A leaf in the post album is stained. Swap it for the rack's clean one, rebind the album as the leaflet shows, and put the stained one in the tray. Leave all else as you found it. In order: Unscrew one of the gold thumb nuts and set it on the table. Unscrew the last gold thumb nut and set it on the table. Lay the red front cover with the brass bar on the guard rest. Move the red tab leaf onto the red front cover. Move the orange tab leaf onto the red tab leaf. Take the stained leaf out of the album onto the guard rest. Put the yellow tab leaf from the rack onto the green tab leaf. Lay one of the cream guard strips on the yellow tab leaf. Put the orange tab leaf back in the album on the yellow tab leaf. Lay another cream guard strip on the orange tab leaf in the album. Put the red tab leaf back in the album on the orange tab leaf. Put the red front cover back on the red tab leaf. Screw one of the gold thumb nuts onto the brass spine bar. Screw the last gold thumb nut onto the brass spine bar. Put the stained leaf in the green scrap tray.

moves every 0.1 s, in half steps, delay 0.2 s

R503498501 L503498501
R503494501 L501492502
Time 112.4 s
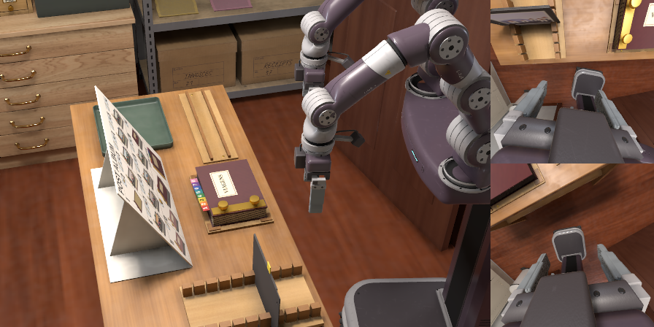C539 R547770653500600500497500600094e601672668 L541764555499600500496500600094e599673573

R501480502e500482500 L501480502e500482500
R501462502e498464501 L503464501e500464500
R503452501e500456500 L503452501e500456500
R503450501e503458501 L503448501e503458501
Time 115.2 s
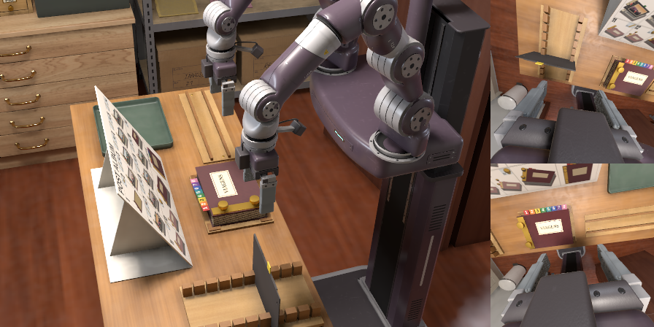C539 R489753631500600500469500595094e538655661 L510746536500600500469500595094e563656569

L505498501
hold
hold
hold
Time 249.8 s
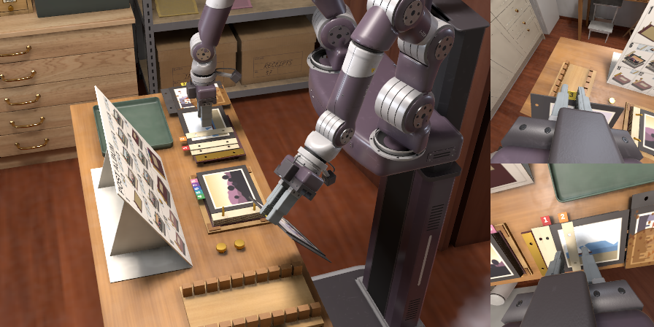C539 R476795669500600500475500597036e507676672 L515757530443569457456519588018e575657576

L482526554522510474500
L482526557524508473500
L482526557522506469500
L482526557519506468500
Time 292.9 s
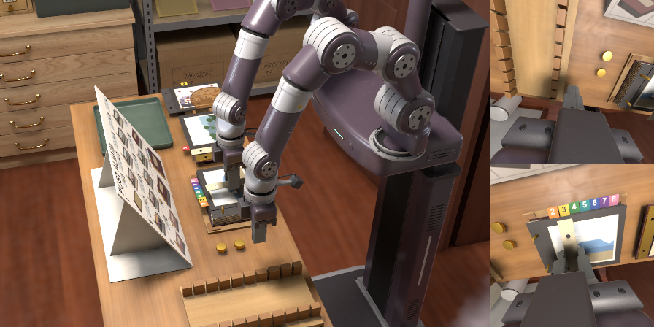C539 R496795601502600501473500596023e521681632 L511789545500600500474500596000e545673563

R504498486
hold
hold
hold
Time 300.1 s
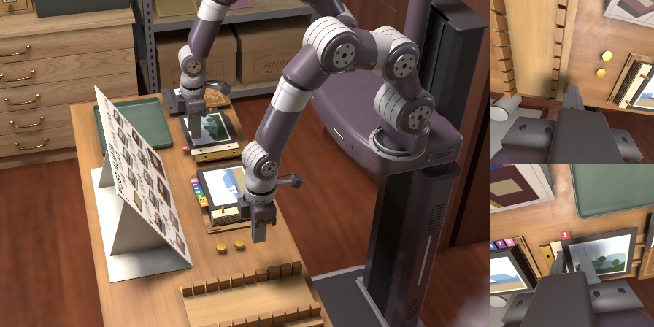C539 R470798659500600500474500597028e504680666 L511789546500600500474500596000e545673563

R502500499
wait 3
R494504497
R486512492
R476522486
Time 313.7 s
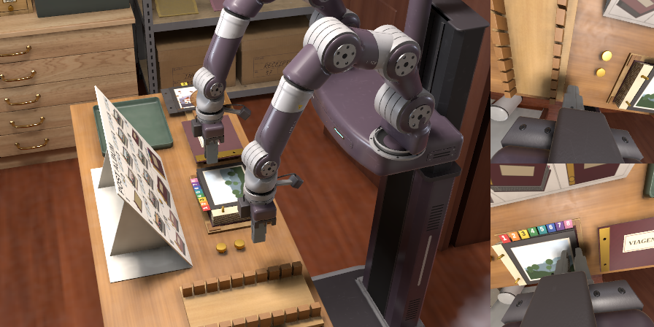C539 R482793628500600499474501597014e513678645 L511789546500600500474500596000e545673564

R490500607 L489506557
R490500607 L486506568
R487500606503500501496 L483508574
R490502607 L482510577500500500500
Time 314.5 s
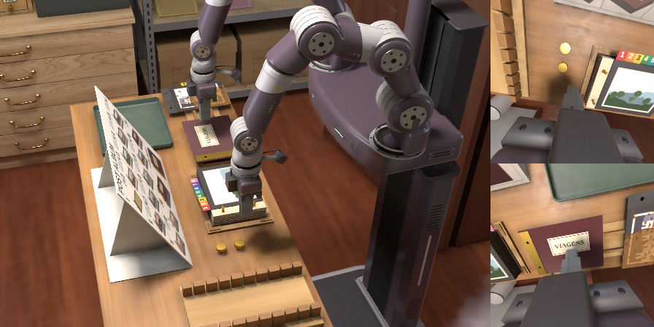C539 R476794675500600499474501596000e507675674 L504793573500600499473501596000e538675578

R494524570 L494502529
R496520549 L498500513
R498514529
R501508513
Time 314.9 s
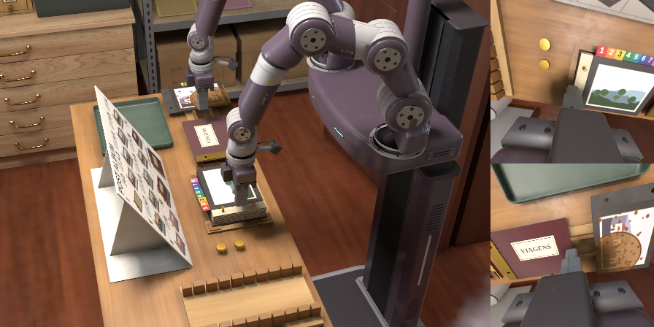C539 R474799692500600499474501597000e504679686 L501794582500600500474500596000e536677585

hold
hold
hold
hold
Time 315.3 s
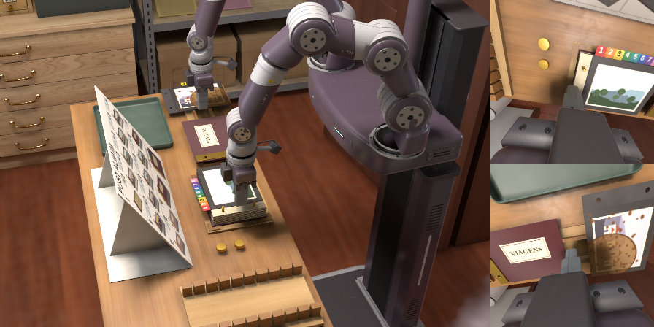C539 R474801695500600500474500596000e503681689 L501794582500600500474500596000e536677585

hold
R501496497 L502498499
R502496496 L501498497
hold
hold
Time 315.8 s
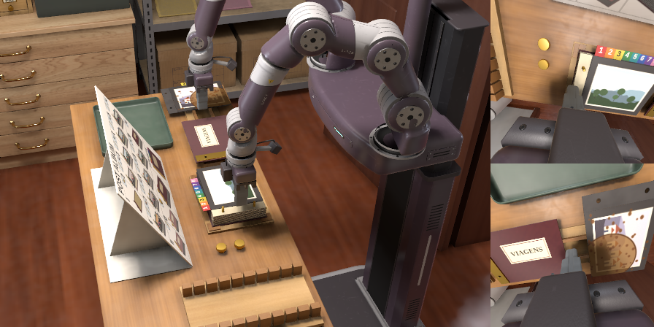C539 R473801695500600501474500597000e503681689 L501794582500600500474500596000e536677585

hold
L501498513
L498498529
L495500547
L491500565
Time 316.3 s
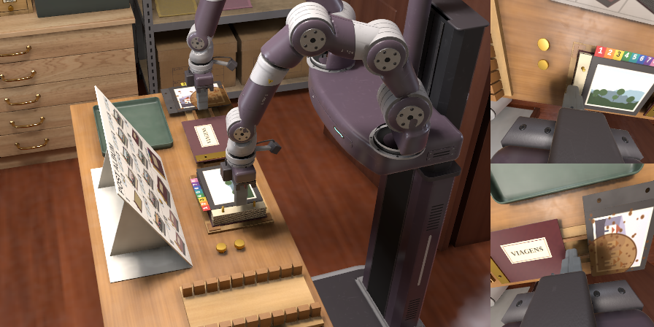C539 R474801695500600501474499596000e503681689 L501794583500600500474500596000e536677585

L488498583
L483498595
L483498599
L484498601
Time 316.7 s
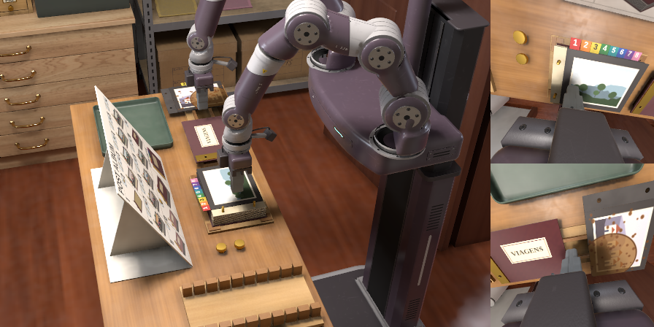C539 R474801695500600501474499596000e503681689 L499794594500600500473500596000e535678594

L484500601
L486500596
L488500583501500502500
L489504569
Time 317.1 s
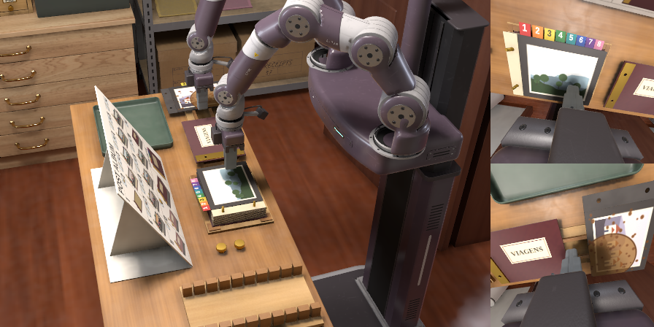C539 R474801695500600501474499596000e503681689 L494794617500600499473501596000e534681607

L492516551
L495528535
L497530523
L498526513
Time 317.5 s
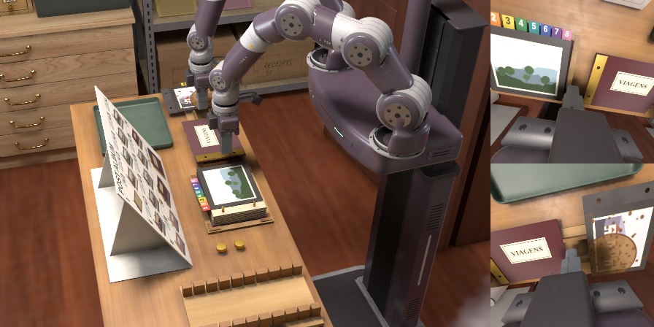C539 R474801695500600501474499596000e503681689 L491796635500600499473501596000e533687617

R502498499 L500514504
hold
L502498499
hold
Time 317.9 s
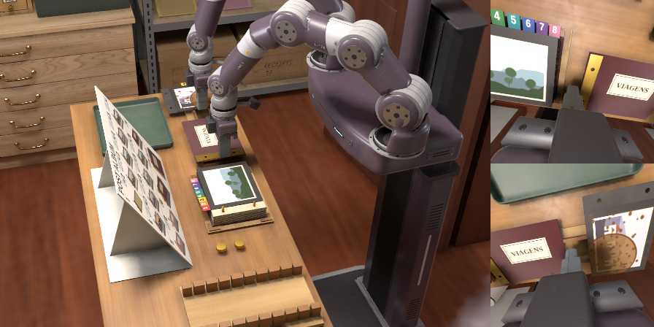C539 R473801695500600501474500596000e503681689 L490802639500600500473500596000e531692619

R502500499 L502500499
R504508500 L501506497
R505516501498498501500 L499512498500498500500
R504522502 L497518499
R503526501 L497522499
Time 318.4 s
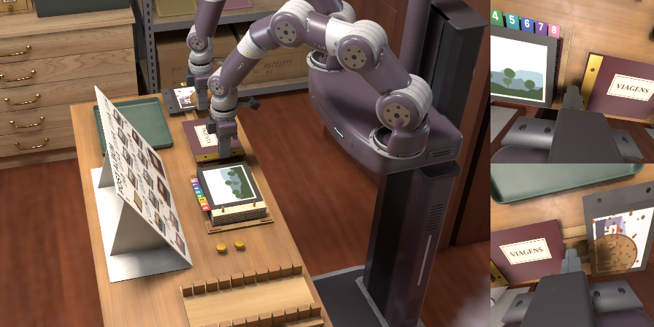C539 R473801695500600501474500596000e503682689 L490802639500600500473500596000e531692619

R504524500 L501520497
R503518498 L502516499
R503508494 L500508504
R506500490 L500500507
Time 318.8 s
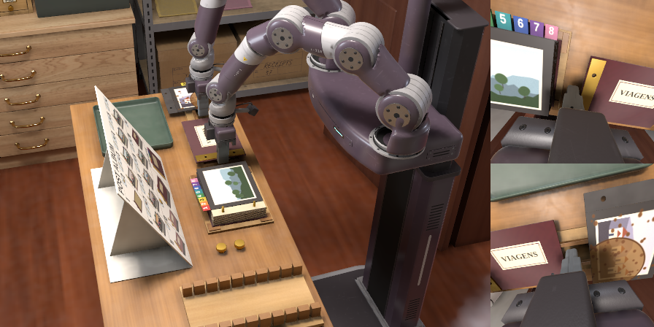C539 R474808695500600500473500596000e500686690 L489807639500600500473500596000e529696620

R506498490 L501498506
R504498491 L501498506
R505496493 L500498507
R505496493 L499498505
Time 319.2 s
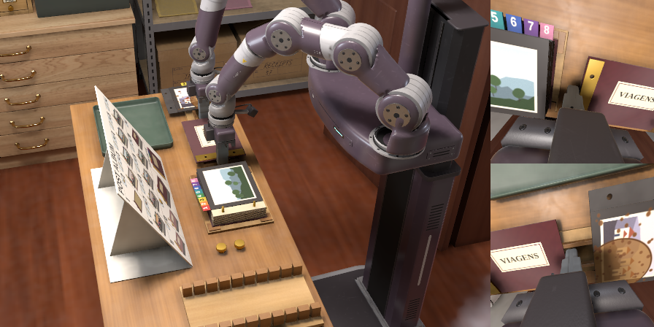C539 R474809694500600500473500596000e500687689 L489808640500600500473500596000e529698621

L500496504
R503496494
R503492494 L500492504
R506488494 L500486504
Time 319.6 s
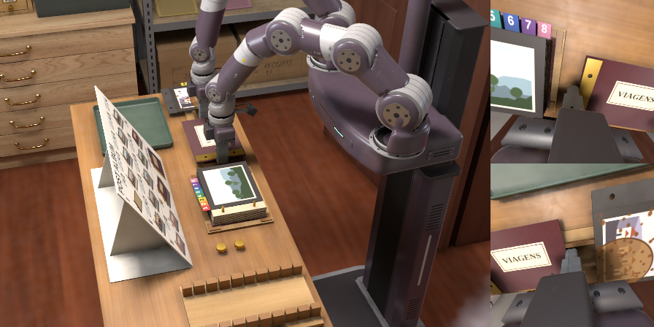C539 R475809693499600500473500596000e500687688 L489808641500600499472501596000e529698621

R506484494 L498480504
R506478494 L498474504
R506472494 L500470504
R506470494 L500468504
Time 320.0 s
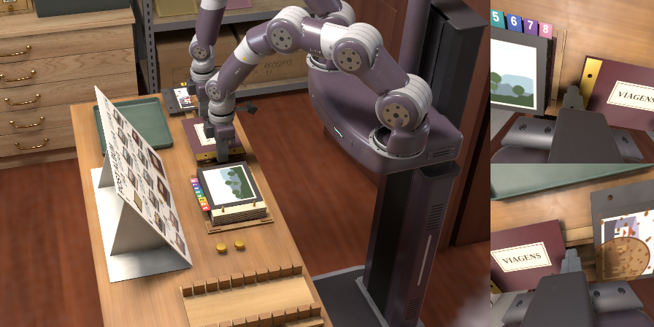C539 R474807693499600500473499596000e501685688 L488807641500600499472501596000e529697621

R506472494 L500468504
R506474494 L500470504
R504478495 L499476505
R504486495 L499482505
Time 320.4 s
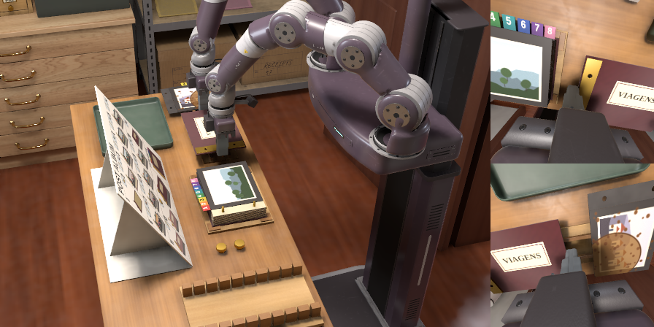C539 R475802693499600500473499596000e503681688 L489802641500600499473501596000e531693620

R504492495
L500492504
hold
hold
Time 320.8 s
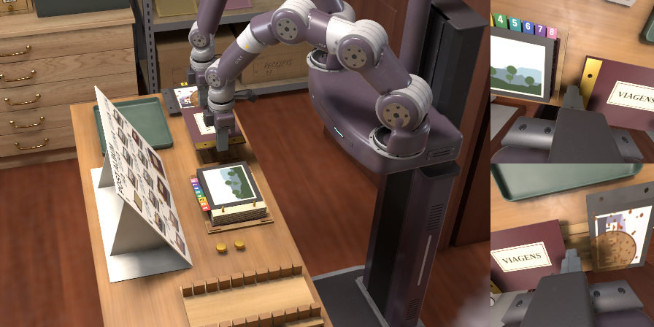C539 R475798693499600500473499596000e505678687 L488798641500600499473501596000e532691620

R508496486 L500494496
R509494476 L502492487
R513494467499502498500 L505490476503502501500
R516492459 L507490468
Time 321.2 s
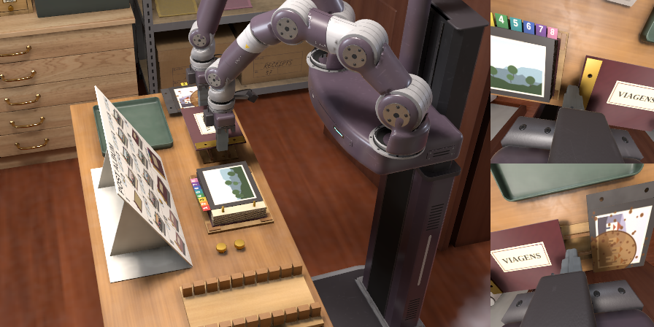C539 R475798693499600500473499596000e505678687 L489797640500600499473501596000e532690619

R517492449 L508490458
R519494441 L509490451
R518496439498502501500 L511492447503502501500
R519496436 L510494446
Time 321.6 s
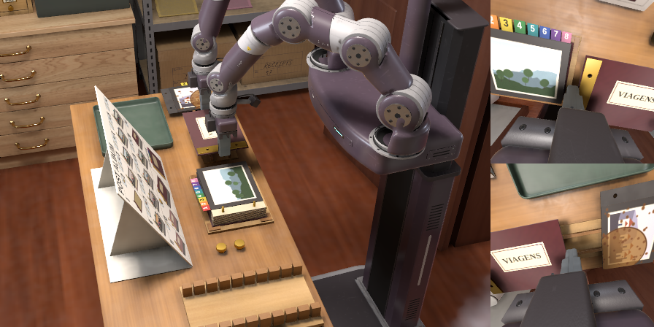C539 R476796686500600501474499597000e506676682 L490797634500600499473501596000e532687615

R518498435497500499500 L511494443
R518498435 L512494445
R518498435 L512496445
R518498435 L510496446
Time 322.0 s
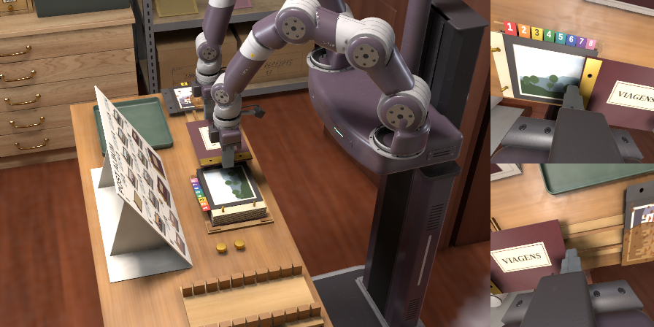C539 R480796672499600501475499597000e508675673 L493796619500600500474500597000e533683607

R518498435 L510496446
R516498435 L512496445
R516498435 L512496445
R518498435 L512496445
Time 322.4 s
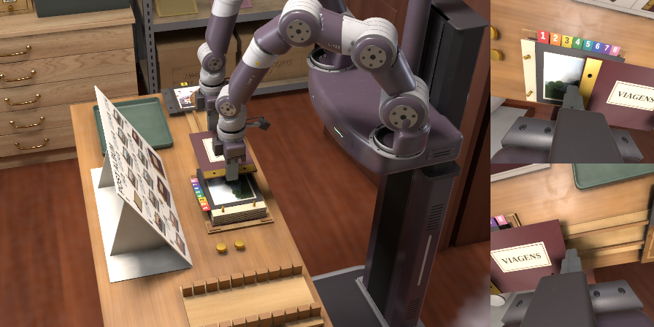C539 R483796659500600501475499597000e509675664 L496796606500600499474501597000e533681600

R516498435 L512496445
R514498436 L510496446
R514498439 L511498450
R513498446 L509496456
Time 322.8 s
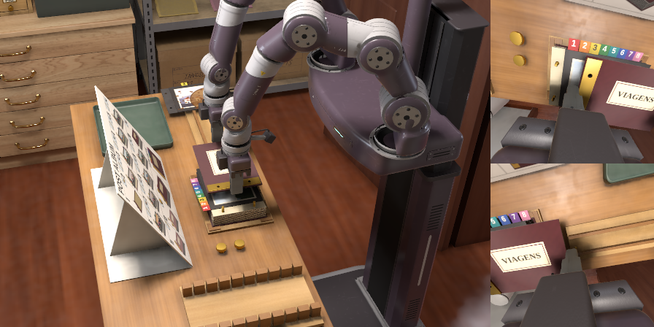C539 R486796646500600501475499597000e512675656 L499796593500600500474500597000e534679592

R512498456 L508496466
R508498466 L506498478
R505502476 L503500489
R503504485 L500502496
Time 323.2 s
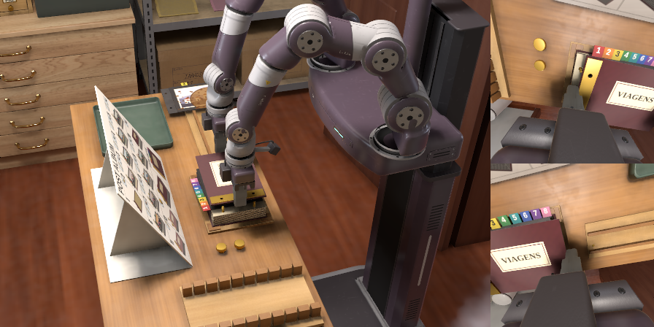C539 R488796636500600501475499597000e514676649 L501796583500600499474501597000e535678585

hold
L500498504
hold
hold
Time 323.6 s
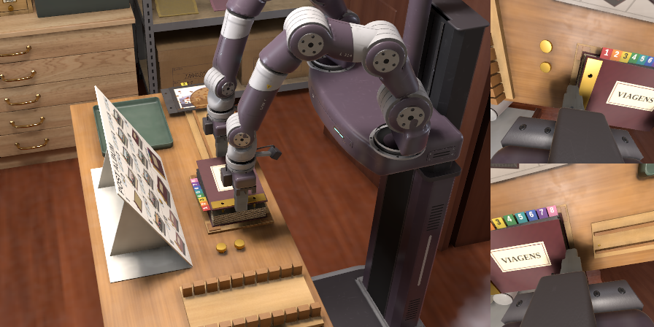C539 R489797633500600501475499597000e514677647 L501797580500600499474501597000e535679584

R497500495498496501500 L500500507503496501500
R494502494498494501500 L500502507503494501500
R494504494 L500502507
R500504496 L500504507
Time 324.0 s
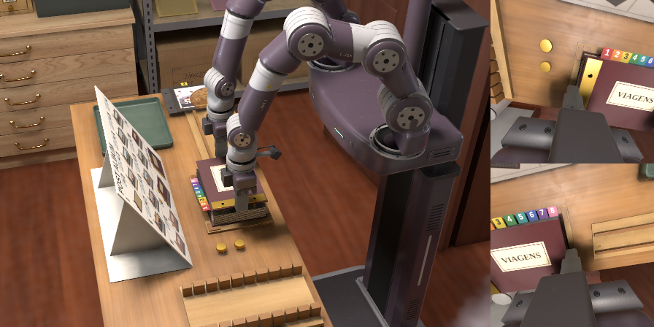C539 R488797633500600501474499596000e514677647 L502797580500600499473501596000e535679584

R502504496 L500504507
R501504495 L501504506
R501502495
hold
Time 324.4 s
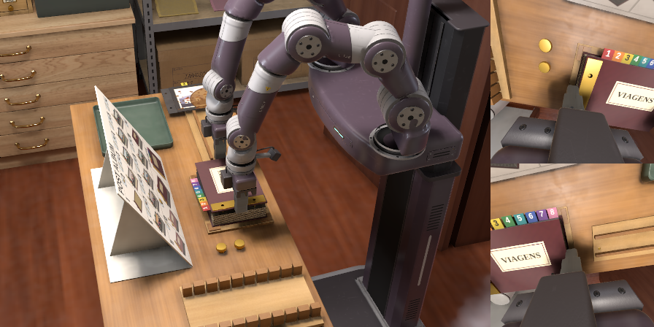C539 R487799633500600501472499596000e513679647 L501798580500600499472501596000e534680584

hold
R501502495 L500504504
R501508495 L500508504
R502510496 L500510507
R502510496 L500508507
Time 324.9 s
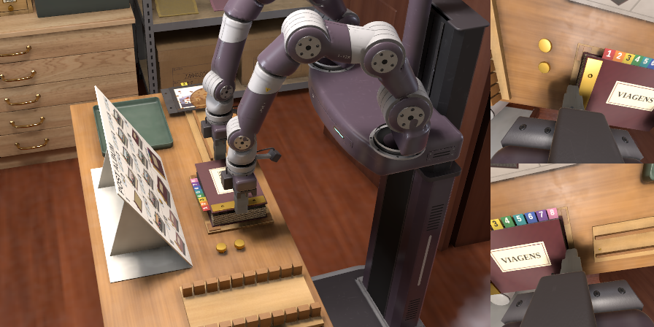C539 R487800633500600501472499596000e512680647 L501799580500600499472501596000e534681584

L500504504
hold
hold
R500498500 L503498501
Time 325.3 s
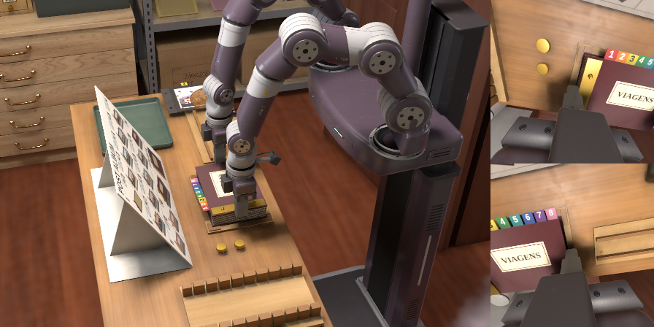C539 R487802633500600501472499596000e511681646 L501801580500600499472501596000e533682584

R499498505 L504498495
R497498511 L504498491
R498496513 L505496488
R500486509 L505488493
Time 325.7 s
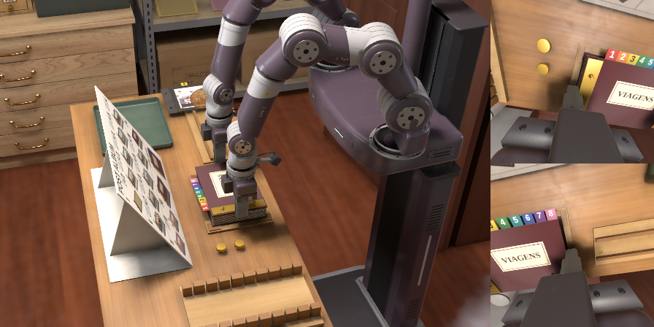C539 R487802633500600500472500596000e511681647 L502801580500600500472500596000e533682583

R502476503 L503478498
R502476503500502500500 L502474499
R500482509500504500500 L499480498500500500508
R495490524500510500500 L491490489
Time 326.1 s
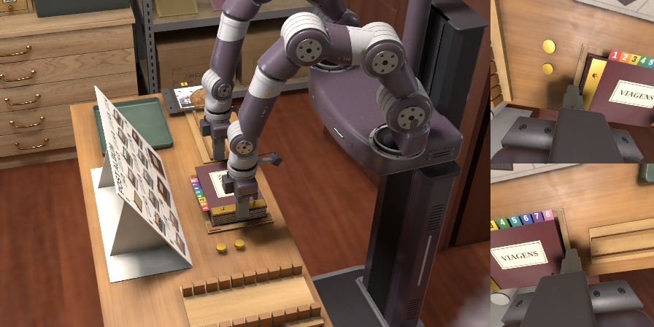C539 R487799635500600500472500596000e512679649 L502799578500600500472500596000e534680582

R491496540500520500514 L483498475500500500520
R485500559500528500507 L474502459
R483500572500534500500 L467504450500502500512
R483500579500536500500 L465504446
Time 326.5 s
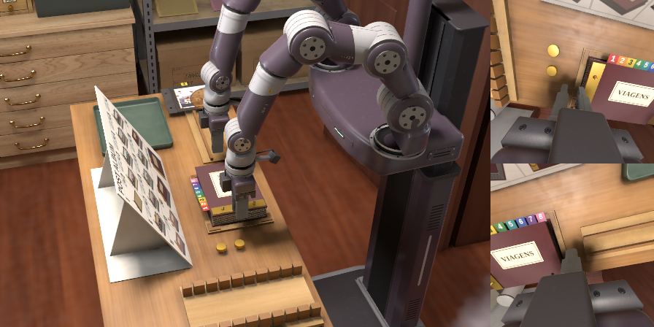C539 R486797638500600500478500598000e512677653 L501797576500600500472500596019e535679580

R483500579503536501506 L467504450498502501506
R483500579503538501500 L475506461
R483500579502538499506 L484510472
R481500580502538499500 L491516484
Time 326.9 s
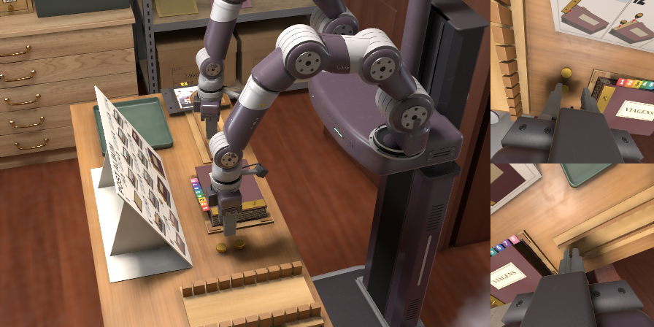C539 R481797657500600499507501600006e508677664 L492798563500600501473500596038e531684573

R481500580501538502503 L497518495
R481500580501538502500 L502510499
R483500579503536501500
R483500579503536501500 L502498499
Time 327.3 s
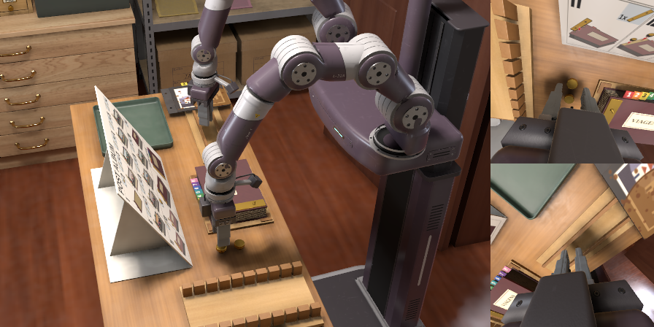C539 R476798674500600499536501593015e505677676 L490801559500600500473500596038e529688571

R481500580503538501505
R479500581502538499500
R481502580500538500500
R482500577501538502500
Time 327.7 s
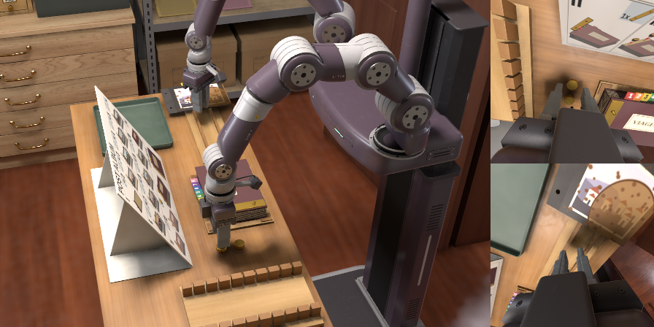C539 R472798692500600499561501579020e504679687 L490802559500600500473500596038e529688571

R482500577503538501505
R481500580503536501500
R480500578503536501500
R483500574502536499500
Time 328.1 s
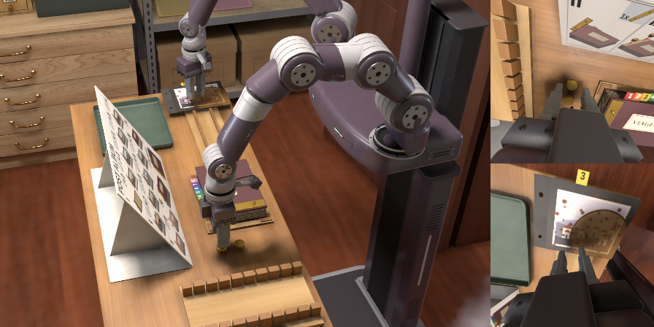C539 R467798710500600499582501558025e503683698 L490802559500600500473500596038e529688571

R484500569502532499503
R488500551503524501500
R493498532501516502500
R496496516501508502500
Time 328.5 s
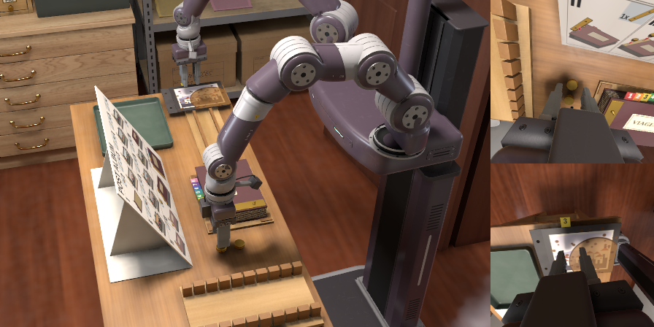C539 R463799726501600499594500534028e502688707 L490802559500600500473500596038e529688571

hold
hold
hold
L503510501500500500503
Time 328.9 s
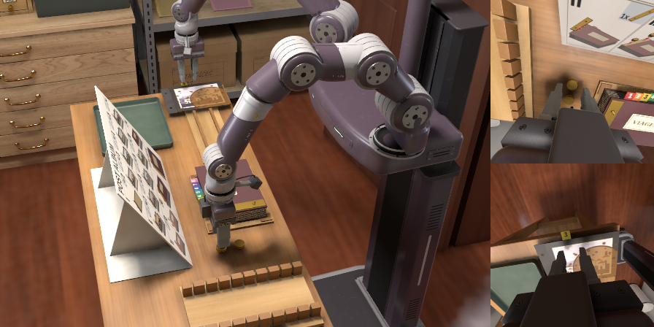C539 R462799731500600499596500527028e502690710 L490802559500600500473500596038e529688571

L503520501
L502528499
L503530498500500500495
L503528498
